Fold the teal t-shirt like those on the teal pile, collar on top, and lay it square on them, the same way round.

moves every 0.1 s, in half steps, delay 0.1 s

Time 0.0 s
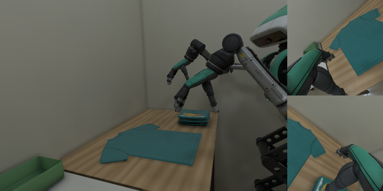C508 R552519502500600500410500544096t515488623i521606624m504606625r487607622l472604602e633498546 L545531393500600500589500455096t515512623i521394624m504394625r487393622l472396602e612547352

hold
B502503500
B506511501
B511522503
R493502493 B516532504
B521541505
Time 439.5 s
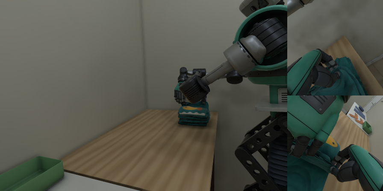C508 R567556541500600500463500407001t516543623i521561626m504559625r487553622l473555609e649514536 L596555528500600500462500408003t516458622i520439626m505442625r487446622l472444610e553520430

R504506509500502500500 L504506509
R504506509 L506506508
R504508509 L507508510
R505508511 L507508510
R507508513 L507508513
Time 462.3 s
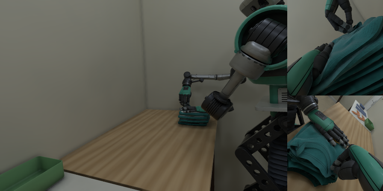C508 R576564551500600500461500408000t510549621i518548624m503552626r487547622l472549610e655515538 L577581519452584524575554463028t551394574i527356597m505347602r483355597l461379588e575538426

Lt502501500
hold
Lt501500501
hold
hold
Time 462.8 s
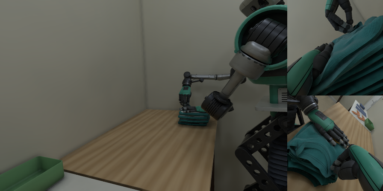C508 R576564551500600500461500408000t510549621i518548624m503552626r487547622l472549610e655515538 L577581519452584524575554463028t552395574i527356597m505347602r483355597l461379588e575538426

Lt499500500
Lt498500500
hold
Lt502501500l500501501
Lt504502500l499498497
hold
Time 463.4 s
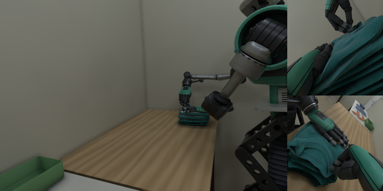C508 R576564551500600500461500408000t510549621i518548624m503552626r487547622l472549610e655515538 L577581519452584524575554463028t551395574i527356597m505347602r483355597l461380589e575538426

Lt502501500l499497496
Lt499500500
Lt499500500
hold
hold
Lt501500500
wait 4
R500492500
R501486502t507514494i502490496
R503482500t506508496i502493497m502495497r500502500l500502500
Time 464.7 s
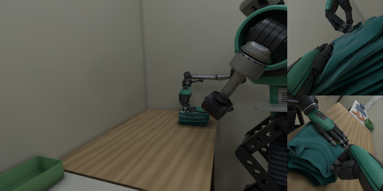C508 R576563551500600500461500408000t510549621i518548624m503552626r487547622l472549610e656515538 L577581519452584524575554463028t551395574i527356597m505347602r483355597l460380588e575538426

R504480499t505498501i501500500m501498499r500505500l500504500
R507478500t503489503i500510502m500504500r500507499l501506500
R509478499t503490503i500508501m500503500r500506500l500505500
R514482495t503489503i500507500m500504500r500506500l500505500
R517486490t503491503i500503500r500503500l500504500
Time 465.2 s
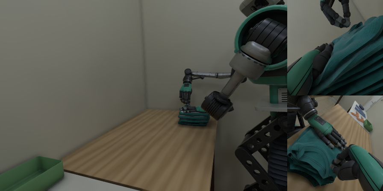C508 R578557551500600500461500408000t513543623i521554626m503555626r487554621l473555609e659514539 L577581519452584524575554463028t551395574i527356597m505347602r483355597l460380588e575538426

R521488488t501495501i500502500m501503500r500503500l500504500
R524490485t500497500i500502500l500503500
R528492480r500502500
R531496478t500498500i500502500m500501500l500502500
R532498479 Ll500498497
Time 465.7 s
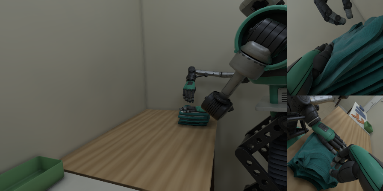C508 R584555546500600501461500408006t515536624i521558625m504558625r487558621l473560609e668515539 L577581519452584524575554463028t551395574i527356597m505347602r483355597l460379588e575538426

R532498479
R532500476
R532502476
R529502479
R527502483
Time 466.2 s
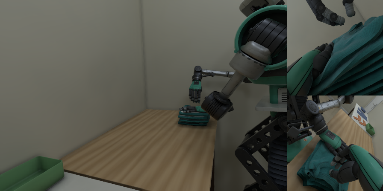C508 R593555540500600501461500408008t515535625i521559625m504558625r487559621l473561609e678515539 L577581519452584524575554463028t551395574i527356597m505347602r483355597l461380588e575538426

R525506484
R522510486
R519512489
R516512491
R513516493
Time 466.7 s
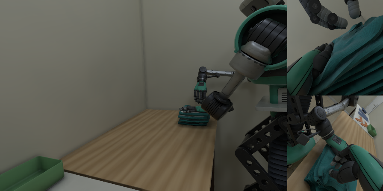C508 R599557536500600500461500408008t515535625i521559625m504558625r487559621l473561609e685514538 L577581519452584524575554463028t551395574i527356597m505347602r483355597l461380588e575538426

R509516496
R508516494
R506514495
hold
hold
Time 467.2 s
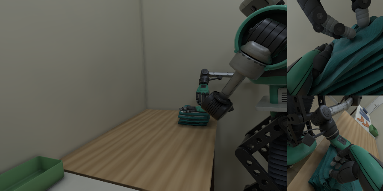C508 R602561535500600500461500408008t515535625i521559625m504558625r487559621l473561609e687515537 L577581519452584524575554463028t551395574i527356597m505347602r483355597l461379588e575538426

hold
R501500502
R501502502500498500500
R500502500
hold
R500502500
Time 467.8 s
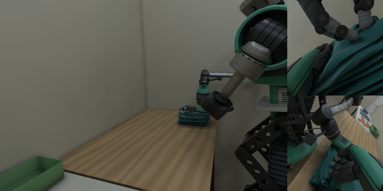C508 R602561535500600500462500408008t515535625i521559625m504558625r487559621l473561609e687515537 L577581519452584524575554463028t551395574i527356597m505347602r483355597l461379588e575538426

hold
R500502500
R498502501
R500504503
R501502504
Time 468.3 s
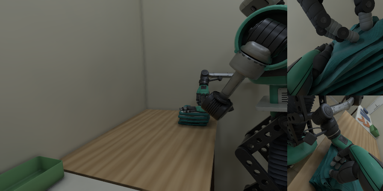C508 R602562535500600500462500407008t515535625i521559625m504558625r487559621l473561609e687515537 L577581519452584524575554463028t551395574i527356597m505347602r483355597l461379588e575538426

R504502505 Ll500501501
R503502508 Ll499498497
R503502508
R503500508 Ll499497496
R503502508
